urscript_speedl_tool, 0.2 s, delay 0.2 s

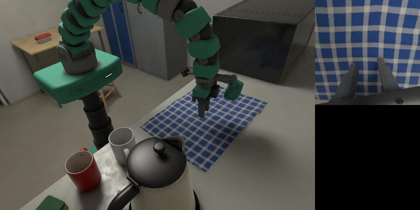R 124 484 576, -1 100 -2, 52 2 85, 35. Camera 1438, -6 61 79, 100 10 0

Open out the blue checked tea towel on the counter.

speedl(in_tool([0.092, 0.213, -0.007, 0.00, -0.02, 0.28]), a=5)
rq_move(175)
